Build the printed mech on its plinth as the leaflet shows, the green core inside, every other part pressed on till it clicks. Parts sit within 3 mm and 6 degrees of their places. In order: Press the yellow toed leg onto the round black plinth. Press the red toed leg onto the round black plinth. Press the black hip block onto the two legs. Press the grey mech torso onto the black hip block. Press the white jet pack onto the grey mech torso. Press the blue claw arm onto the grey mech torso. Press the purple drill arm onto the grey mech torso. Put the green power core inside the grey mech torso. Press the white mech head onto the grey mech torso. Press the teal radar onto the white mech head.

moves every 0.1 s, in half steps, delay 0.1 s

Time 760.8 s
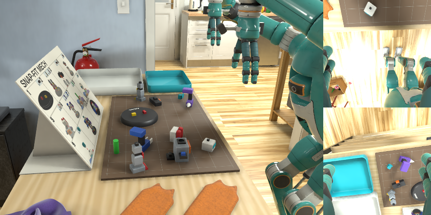C524 R555552550500600500503500400126t500425646i512574647m488574647e588527608 L559555441500600500497500600126t500575645i512426647m488426647e605530392

hold
B504502500
B515508500
B530515500
B541520500
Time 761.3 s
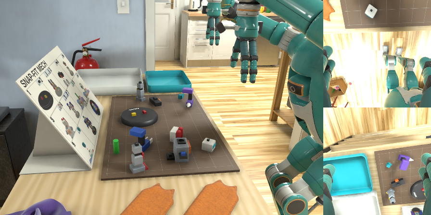C524 R553551549499600500503500400126t500425646i512574647m488574647e585527607 L556554439499600500497500600126t500575645i512426647m488426647e602530391

B547523499
B547523499
B540520500
B527514500
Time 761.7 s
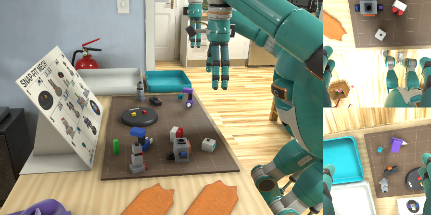C524 R531552538500600500503500400126t500425646i512574647m488574647e567527597 L534555428500600500497500600126t500575645i512426647m488426647e583530381

B513506500
hold
B499500500
B500501500
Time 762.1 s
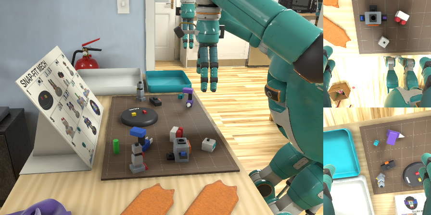C524 R527551535500600500503500400126t500425646i512574647m488574647e559527593 L530554426500600500497500600126t500575645i512426647m488426647e575530377

B503501500
B504502500
B505503500
B505503500
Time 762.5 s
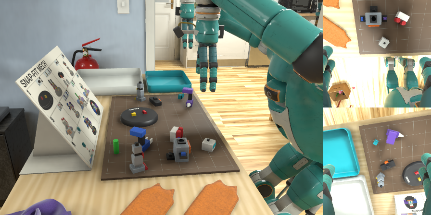C524 R525552535500600500503500400126t500425646i512574647m488574647e558527593 L529555425500600500497500600126t500575645i512426647m488426647e575530377

B506503500
B507503500
B508503500
B508504500
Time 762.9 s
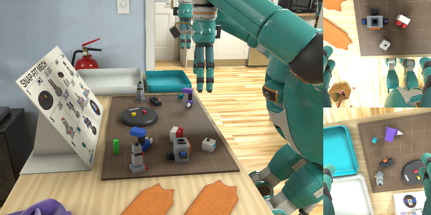C524 R523552533500600500503500400126t500425646i512574647m488574647e556527592 L526555424500600500497500600126t500575645i512426647m488426647e572530376

B508504500
B508504499
B509504499
B509505500
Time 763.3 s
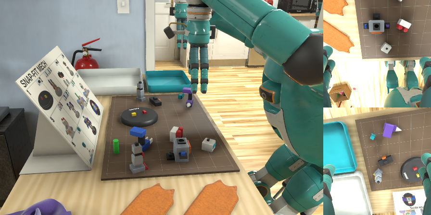C524 R520551532500600500502500400126t500425646i512574647m488574647e552527590 L522555422500600500498500600126t500575645i512426647m488426647e569530374

B509505500
B509505500
B510505500
B510505500
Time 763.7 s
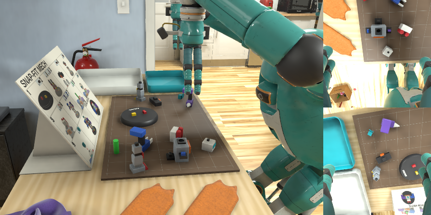C524 R516551529500600500502500400126t500425646i512574647m488574647e549527588 L519555420500600500498500600126t500575645i512426647m488426647e565530372

B510504500
B509504500
B509505500
B509505500
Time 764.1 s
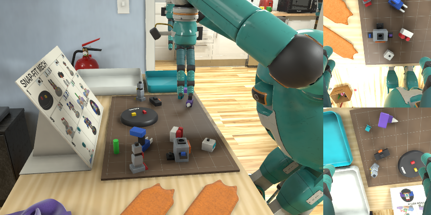C524 R511552527500600500502500400126t500425646i512574647m488574647e544527586 L514555418500600500498500600126t500575645i512426647m488426647e561530370

B509504500
B508504500
B508504500
B507504500
